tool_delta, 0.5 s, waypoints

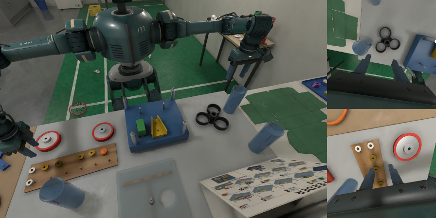R -527 568 268, 0 100 1, -34 0 94, 40. L 329 401 546, 0 100 0, -97 0 -26, 60. Base. Camera 693, 1 76 65, 100 -1 0

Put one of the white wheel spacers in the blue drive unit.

R562471544501500500500 L500500500500500499500 B500500500
